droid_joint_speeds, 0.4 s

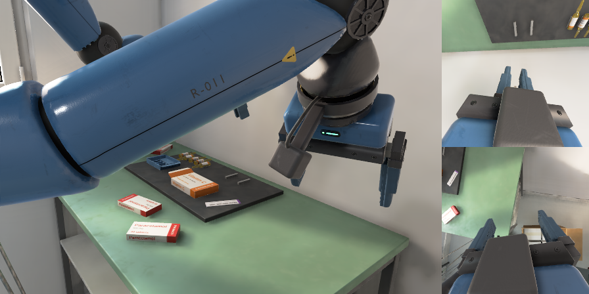R joints 10 3 114 23 -92 -40, 526 -214 257, 45 32 -84, 58 -82 -1, 94. L joints 16 33 68 6 -80 164, 686 366 232, 38 1 -93, 0 100 1, 21. Torso joints 832. Base. Camera 243 -500 405, 38 88 -28, 92 -40 2

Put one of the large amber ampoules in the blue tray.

[0.07, -0.03, 0.03, 0.05, -0.02, -0.05, 0.00, -0.03, -0.06, 0.16, -0.03, -0.07, 0.04, 0.78, 0.000, 0.090, 0.161, 0.493]
